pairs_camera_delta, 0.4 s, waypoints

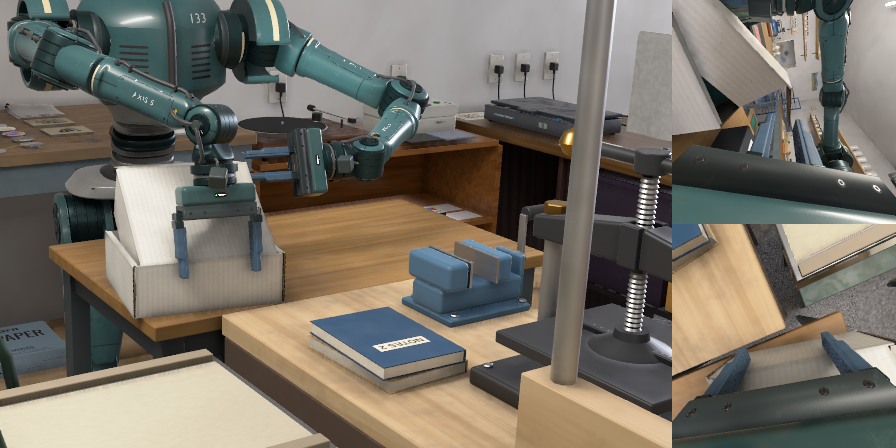R -171 63 1564, 6 100 7, -92 8 -39, 100. L -138 -97 1770, -92 8 -38, -12 -99 9, 26. Base. Camera 561, 4 -96 -27

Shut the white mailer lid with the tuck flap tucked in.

R: position x=+0 y=+0 z=+0 | L: position x=+5 y=-1 z=-3 rotation rx=-11.9 ry=+3.7 rz=-7.0 grip=+18
